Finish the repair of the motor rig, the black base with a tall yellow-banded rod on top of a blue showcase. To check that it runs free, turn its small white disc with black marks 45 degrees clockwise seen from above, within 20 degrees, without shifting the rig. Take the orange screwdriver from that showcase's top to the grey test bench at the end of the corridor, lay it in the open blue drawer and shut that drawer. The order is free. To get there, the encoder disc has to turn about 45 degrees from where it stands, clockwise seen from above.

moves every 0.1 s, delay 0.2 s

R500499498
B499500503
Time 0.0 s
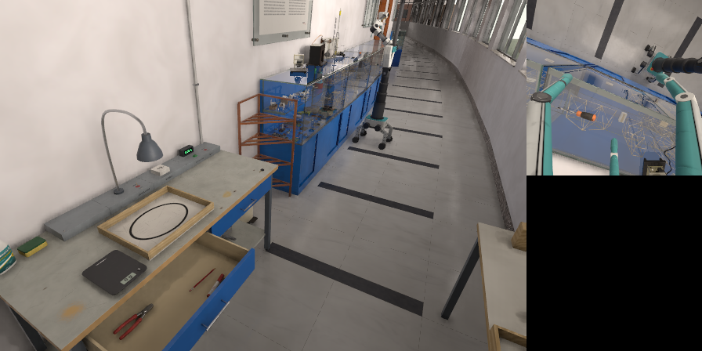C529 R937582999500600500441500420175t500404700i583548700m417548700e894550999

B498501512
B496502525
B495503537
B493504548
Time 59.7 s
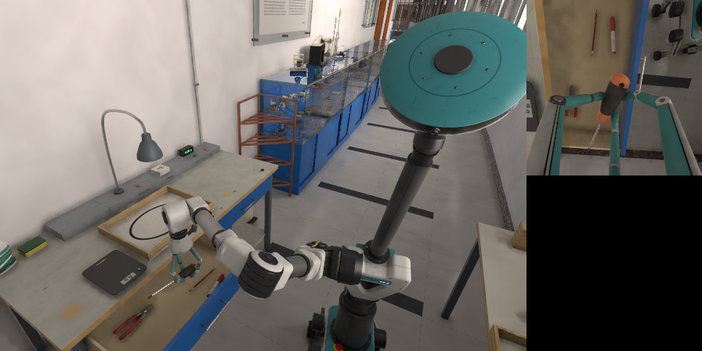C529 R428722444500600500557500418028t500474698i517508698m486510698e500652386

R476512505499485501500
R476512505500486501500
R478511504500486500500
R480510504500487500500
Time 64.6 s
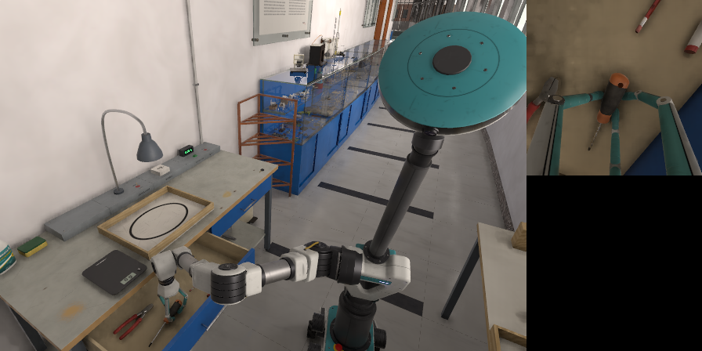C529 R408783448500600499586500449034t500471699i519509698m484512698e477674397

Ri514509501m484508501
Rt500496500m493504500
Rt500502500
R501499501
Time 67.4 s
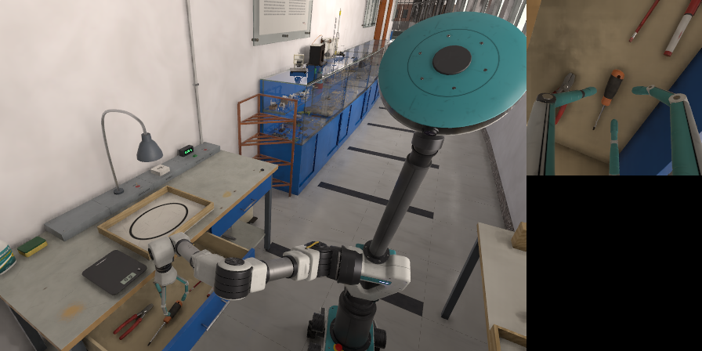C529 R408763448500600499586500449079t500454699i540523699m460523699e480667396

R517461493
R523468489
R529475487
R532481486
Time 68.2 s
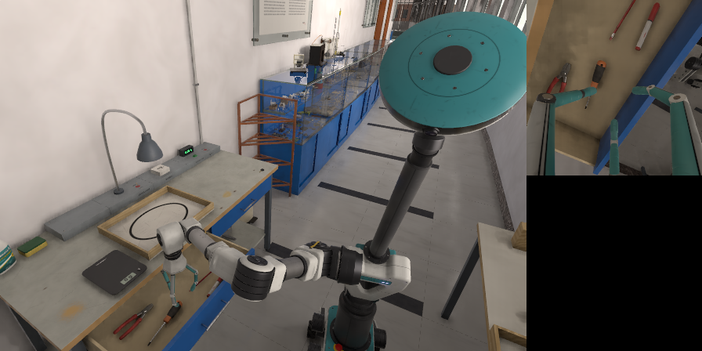C529 R422743441499600499586500449079t500454699i540523699m460523699e495657387

hold
hold
hold
hold
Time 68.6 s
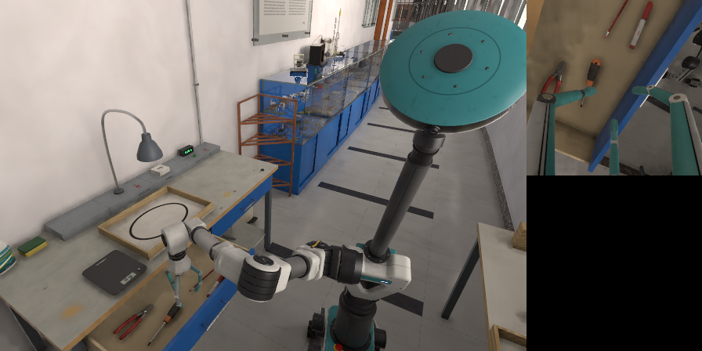C529 R425742440500600499586500449079t500454699i540523699m460523699e498655385

R507498500501500499500
R514498500502500499500
R522498499503500498500
R527498498504500498500
R531498497505500497500
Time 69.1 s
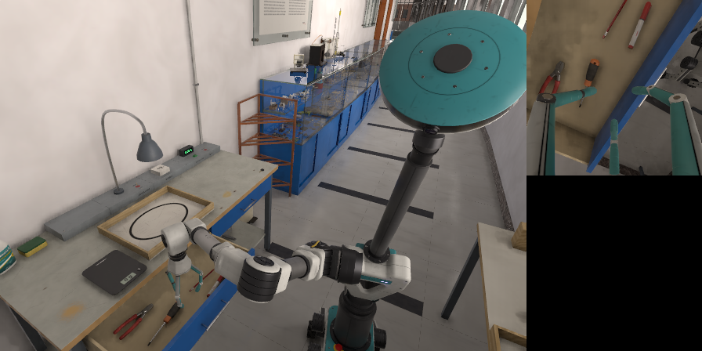C529 R427742440501600500586499449079t500454699i540523699m460523699e499655384

R534499496506500497500
R538499495506500496500
R540499493506500496500
R542499490507500496500
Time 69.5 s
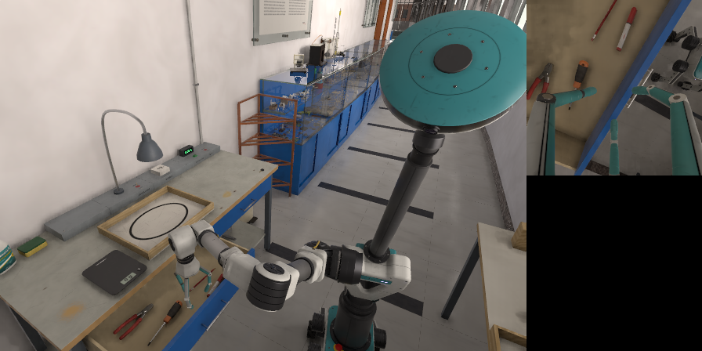C529 R436742439503600506586500449079t500454699i540523699m460523699e506656378

R543500487507500495500
R544500484508500495500e536515477
R544500482507500495500e538514479
R546503479506500496500e542515480
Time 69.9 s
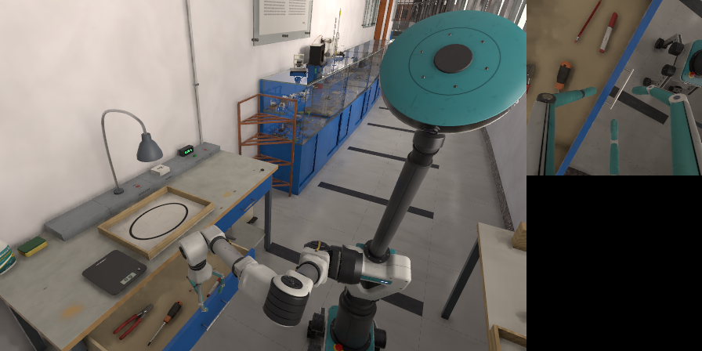C529 R448742437507599512586500449079t500454699i540523699m460523699e517660370

R547507477
R545515477
R541521479
R531530484
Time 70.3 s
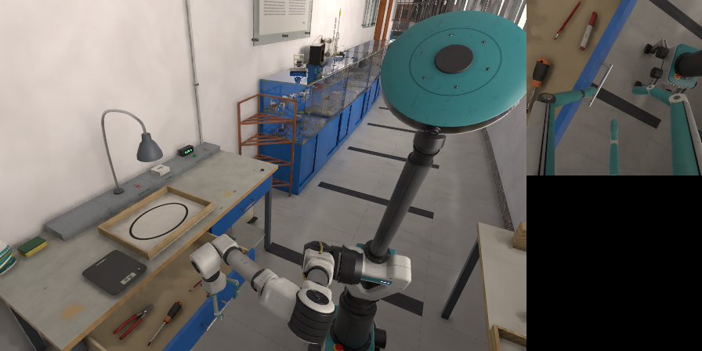C529 R466744430512597520586500449079t500454699i540523699m460523699e533664363

R522536489
R513543493e505525491
R508546496e499525492
R505545498
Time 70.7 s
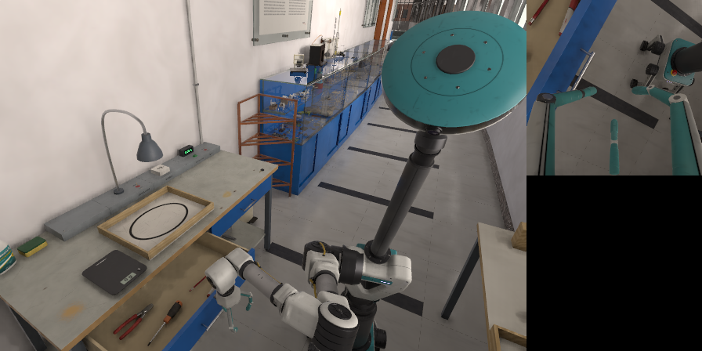C529 R476751424512597521586500449079t500454699i540523699m460523699e545671359

R503542500
R501538501
R500535502
R499532502
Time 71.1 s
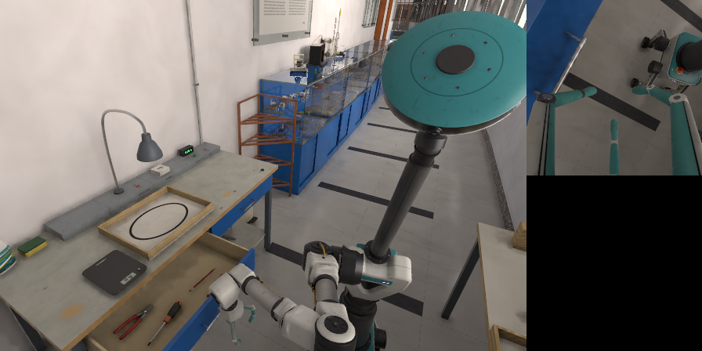C529 R479769422513597521586500449079t500454699i540523699m460523699e544679356

R499528501
R499524501
R500518501
R500511501
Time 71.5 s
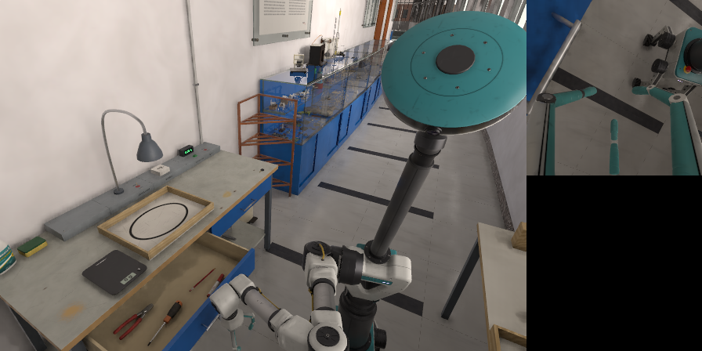C529 R479779423513597521586500449079t500454699i540523699m460523699e541687355

hold
hold
R501499501
hold
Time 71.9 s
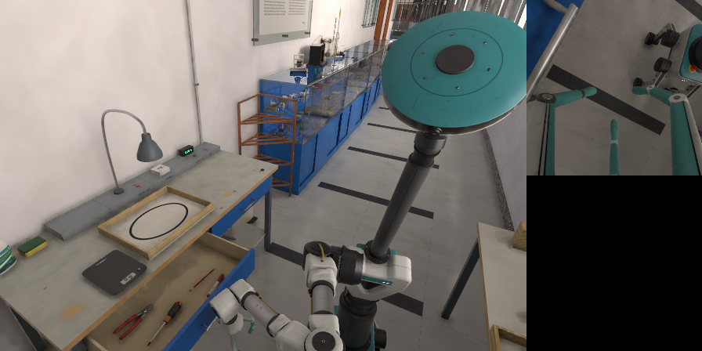C529 R478785423513597521586500449079t500454699i540523699m460523699e540690354

hold
hold
hold
R500499500
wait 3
R498498502e495498501
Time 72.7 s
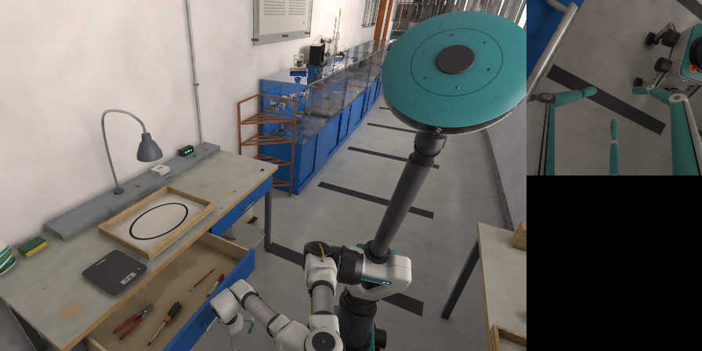C529 R478786423513597521586500449079t500454699i540523699m460523699e540690354

R496498503
R494498504
R495499504
R495498504
R495498504
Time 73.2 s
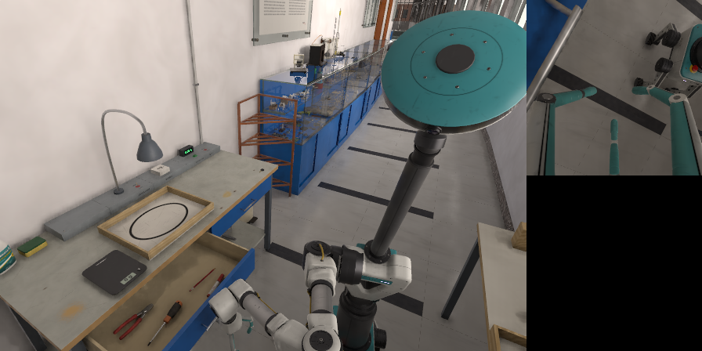C529 R477785423513597521586500449079t500454699i540523699m460523699e539689355

R496498504
R497499503
R497499503
R497499502
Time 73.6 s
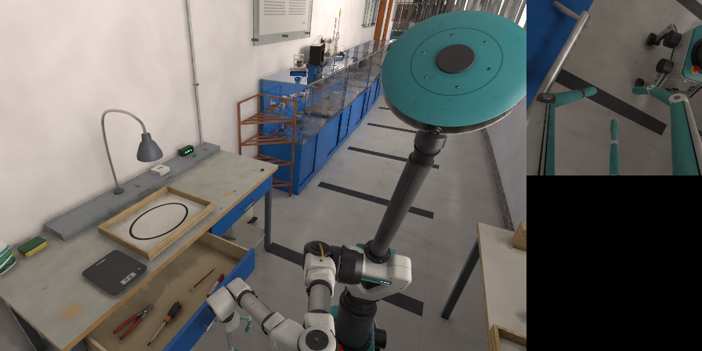C529 R475785424513597521586500449079t500454699i540523699m460523699e536690355

R497498502
R497498502
R497498503
R496499504
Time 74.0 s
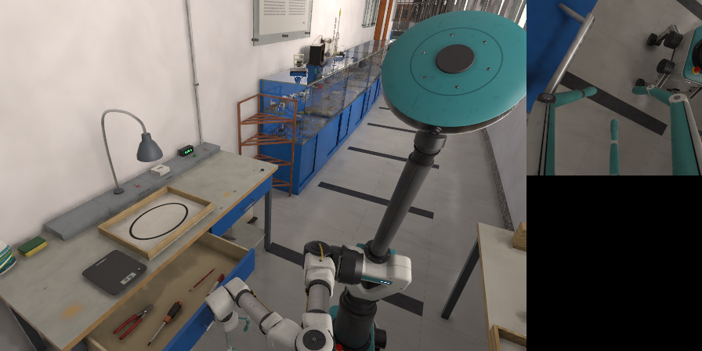C529 R473785425513597521586500449079t500454699i540523699m460523699e535690355

R495499504
R494499504
R493499505
R491499506t500498500
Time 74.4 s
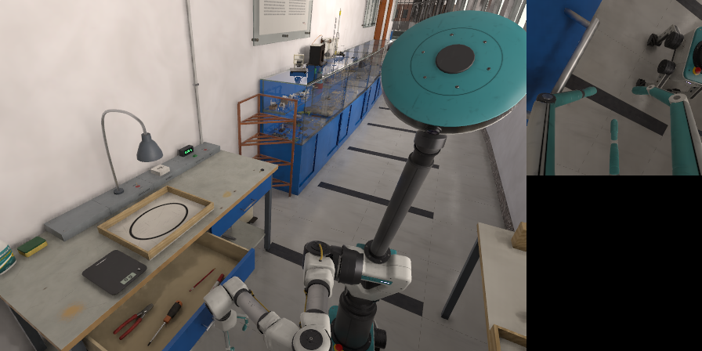C529 R472785426513597521586500449079t500454699i540523699m460523699e532690356

R489499508t500496500
R488499508t500495501
R486498509
R485498510t500495500
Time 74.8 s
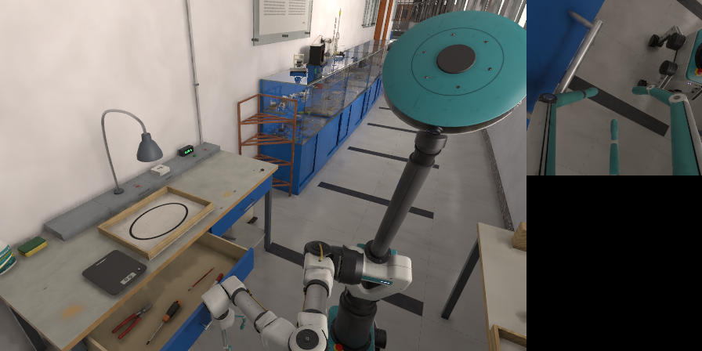C529 R469785427512597521586500449077t500457699i540523699m460523699e530691356

R484498511t500496500
R483498512
R481498513t500496500
R480498513
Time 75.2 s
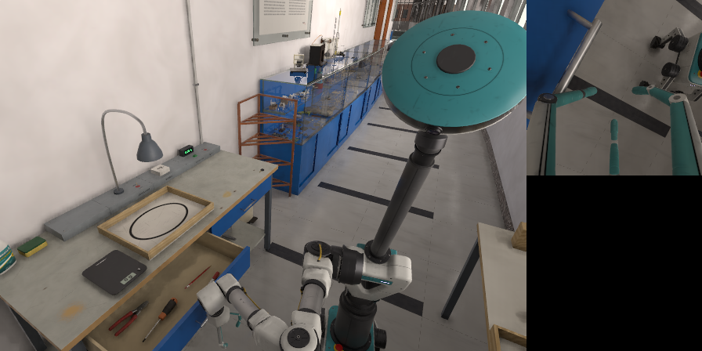C529 R465785430512597521586500449079t500455700i540523699m460523699e524691358

R479499514
R478499514t500496500
R478499515
R478498515e474500512
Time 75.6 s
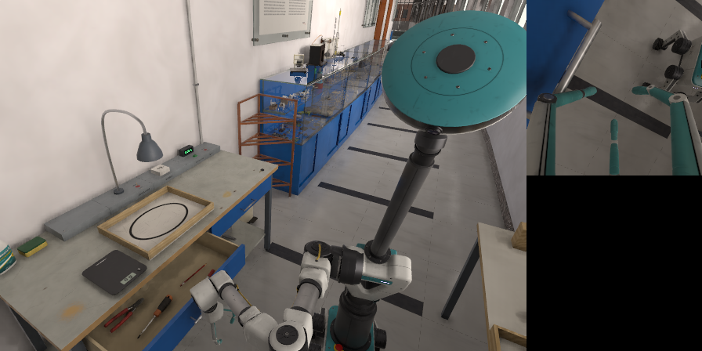C529 R458785434512597521586500449079t500454700i540523699m460523699e517692360

R478498514
R478498514
R478498514
R478499514
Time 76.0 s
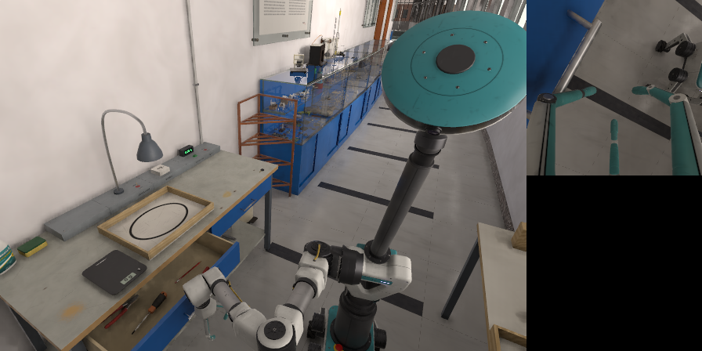C529 R451785438512597521586500449079t500454700i540523699m460523699e509692364

R478499514
R478499514
R478499514
R477499514t500497499
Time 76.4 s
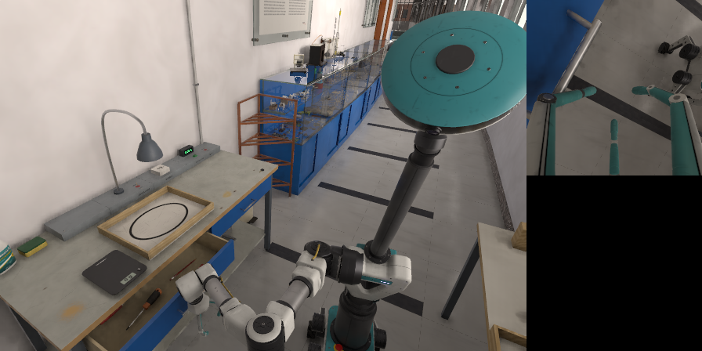C529 R444785443512597521586500449079t500454700i540523699m460523699e502693368

R477499514
R477499513
R478498513t500497500
R478498513
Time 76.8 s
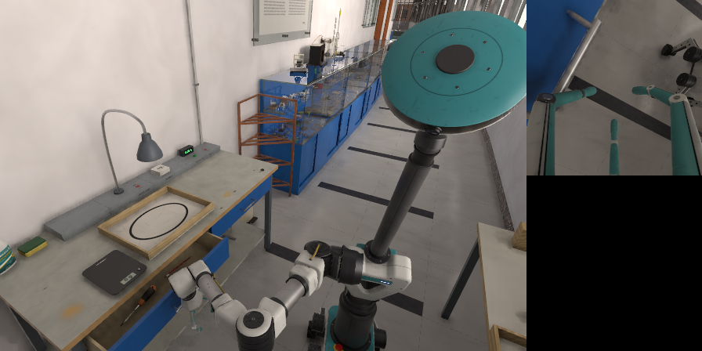C529 R436785447512597521586500449079t500454699i540523699m460523699e495694372

R479498513
R479499514
R479499514t500497501
R480499514
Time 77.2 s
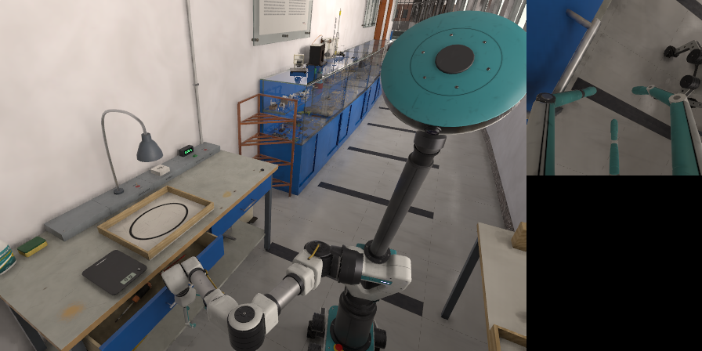C529 R429785451512597521586500449079t500454699i540523699m460523699e489695377

R481499513
R482499512t500498500
R483499512
R484499512
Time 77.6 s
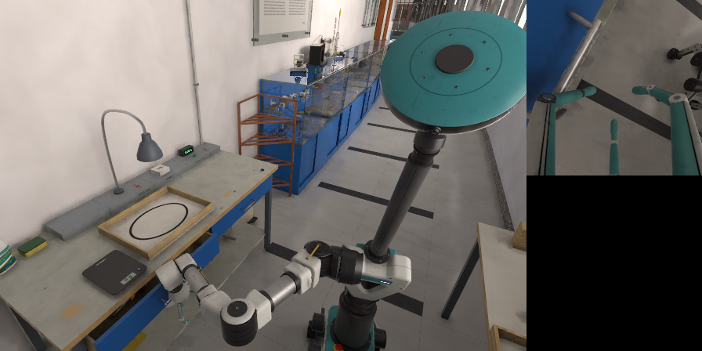C529 R422785455512597521586500449079t500453700i540523699m460523699e483696382

R486499511t500498500
R487499510
R488499509
R489500509
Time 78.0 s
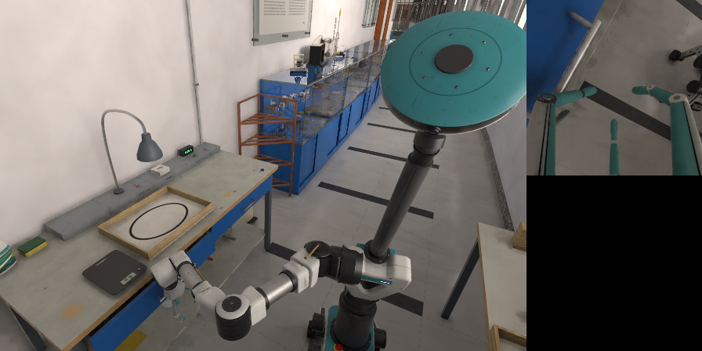C529 R417785458512597521586500449079t500454700i540523699m460523699e479697387

R490500508
R491500508
R493499506
R494499506
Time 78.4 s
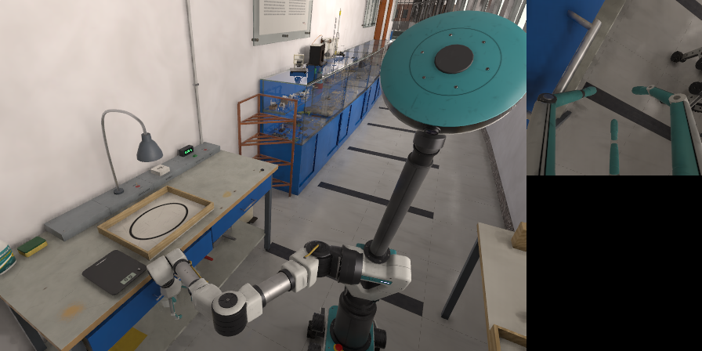C529 R413785461512597521586501449079t500454700i540523699m460523699e476698390

R495499505
R495499504
hold
R498499502
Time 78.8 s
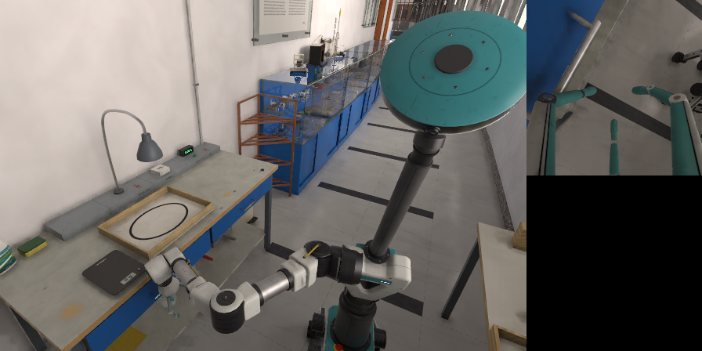C529 R410785462512597521586501449079t500454700i540523699m460523699e475698392

R499498502
hold
hold
Rt500498499
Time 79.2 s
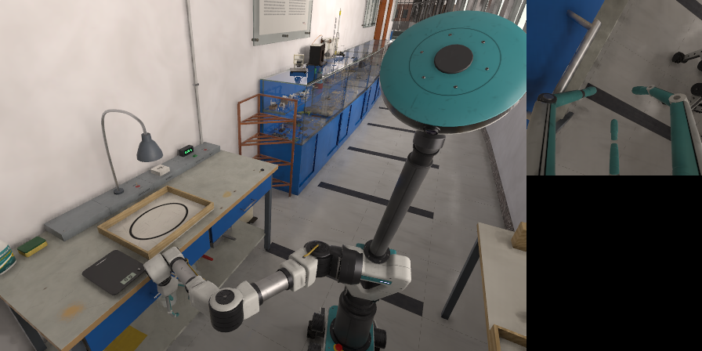C529 R409785463512597521586501449079t500454700i540523699m460523699e474698393

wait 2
R499499502t500497500
R498499503
R496499503
R496498504
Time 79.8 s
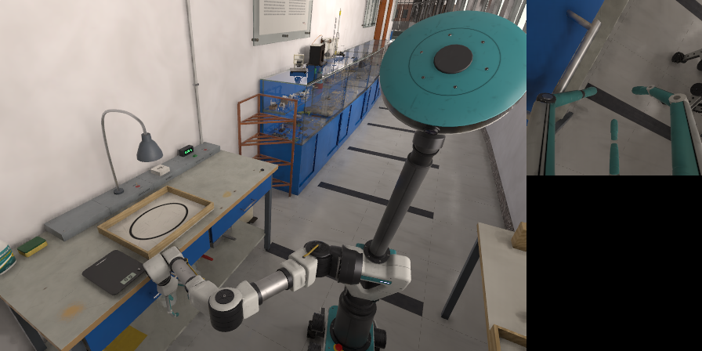C529 R409785463512597521586500449078t500455699i540523699m460523699e474698394

R496498504t500496500
R497498503t500496501
R497498503
R497498503
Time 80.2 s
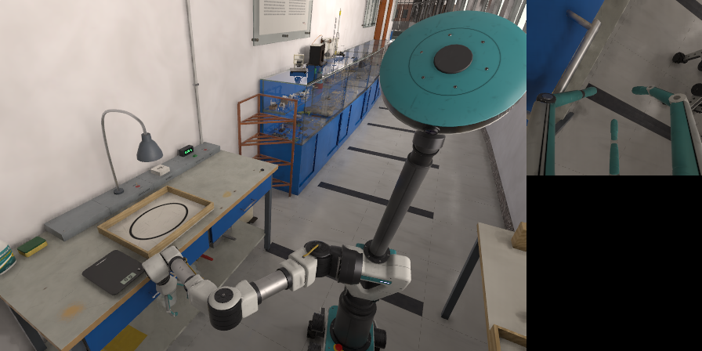C529 R408785464512597521586500449079t500455699i540523699m460523699e473698395

R497498503
hold
hold
hold
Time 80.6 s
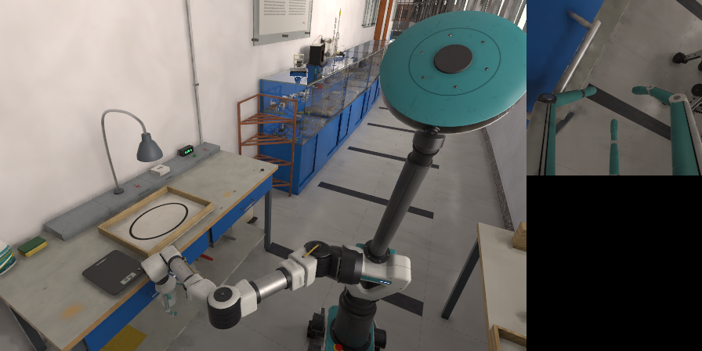C529 R407785464512597521586500449079t500454700i540523699m460523699e472699396

R503499501t500490499i505503500m495503500
R507498499t500483499i509506500m491505500
R512498496t500475498i513508500m487507500
R516497493t500472498i514508500m486508500
R520496489t500472497i515508500m485509500
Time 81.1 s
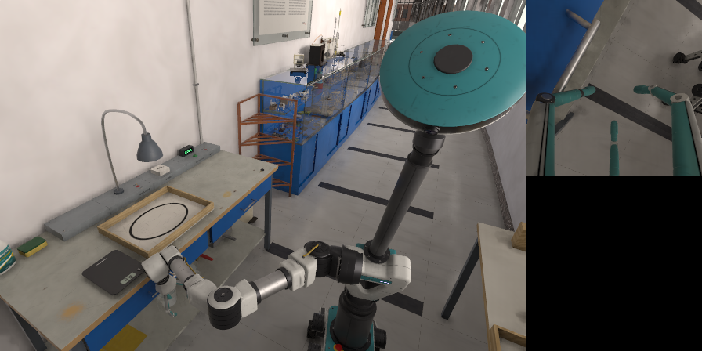C529 R407785464512597521586500449091t500448699i545526699m455526699e473699395

R523495486t500479498i515508500m485509500
R525493485t500493501i514508500m486508500
R526492484t500497503i514508500m486508500
R526491484t500494503i514508500m486508500
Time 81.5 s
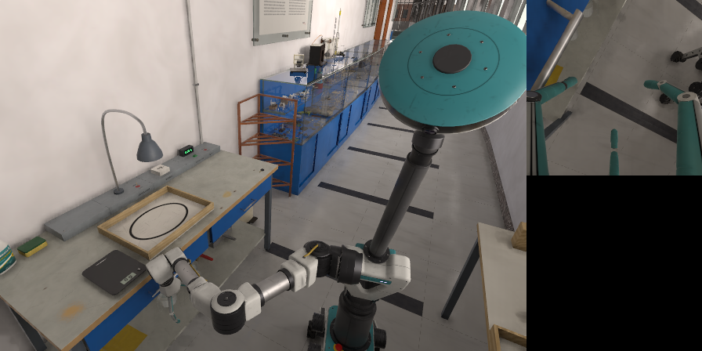C529 R413785461512597521586500449145t500412697i564537700m436537700e477697390

R526490483
R527488483
R527485483
R526482484
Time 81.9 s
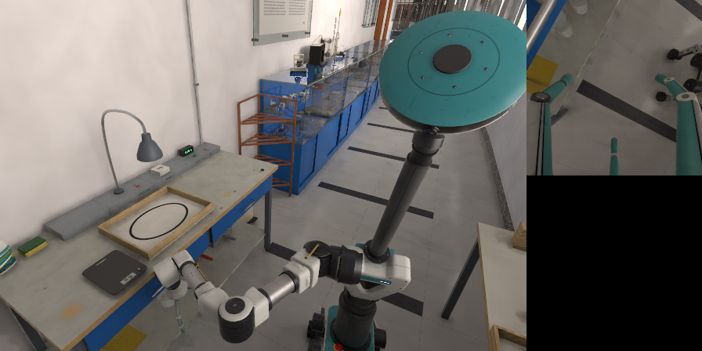C529 R420783456512597521586500449175t500405700i582547700m418547699e483695382

R525480484
R525479484
R525477484
R523475485
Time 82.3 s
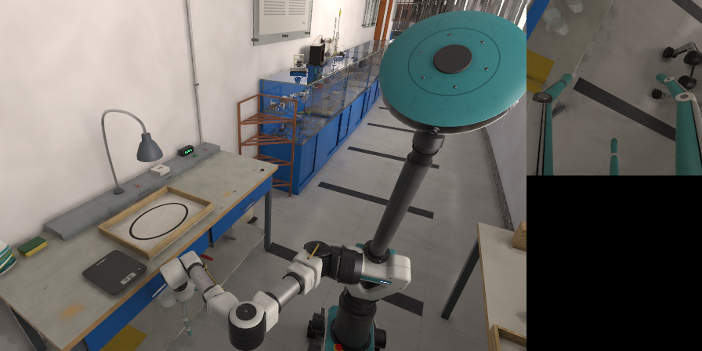C529 R430777450512597521586500449175t500404700i583548700m417548700e491691375

R521474486
R519474487
R517475488
R515476490
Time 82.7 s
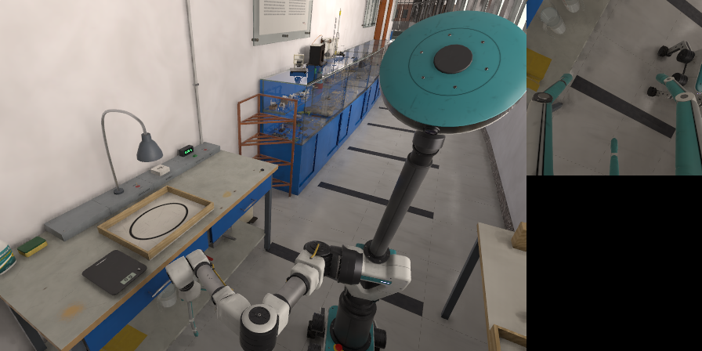C529 R438770444512597521586500449175t500404700i583548700m417548700e500687370

R513478491
R511481492
R508485494
R506490497
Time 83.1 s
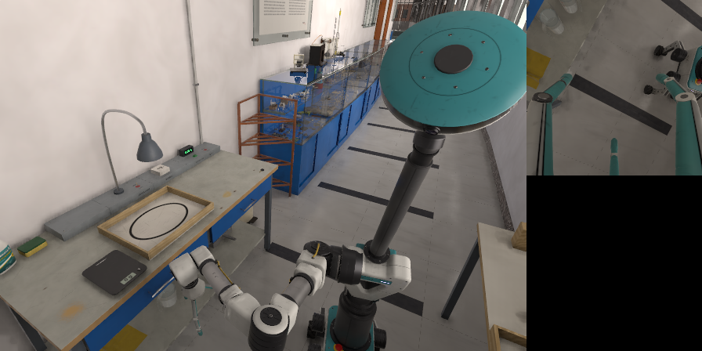C529 R442763441512597521586500449175t500404700i583548700m417548700e506684367

hold
R502497500
hold
hold
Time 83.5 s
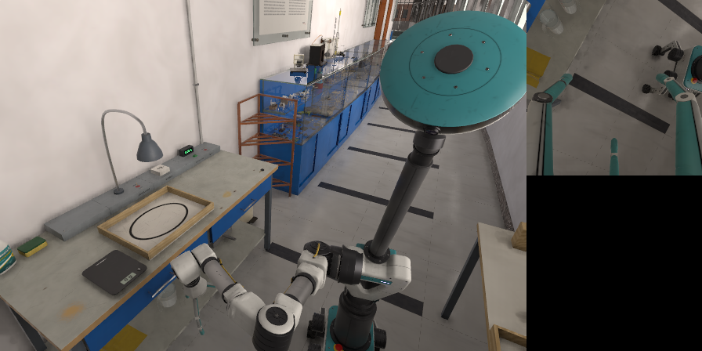C529 R445758438512597521586500449175t500404700i583548700m417548700e508682366

hold
hold
hold
hold
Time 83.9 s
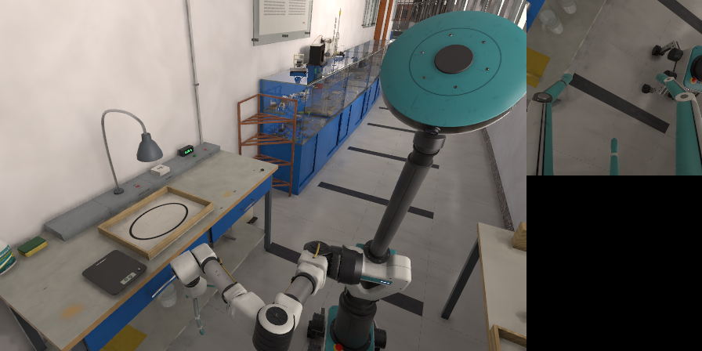C529 R445758438513597521586500449175t500404700i583548700m417548700e508682366

hold
hold
hold
hold
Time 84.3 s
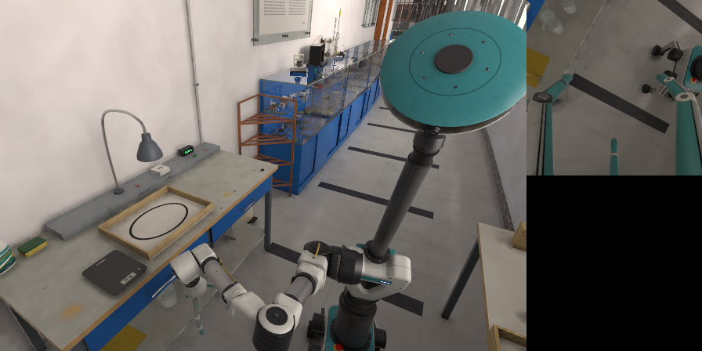C529 R445758438513597521586500449175t500404700i583548700m417548700e508682366

done
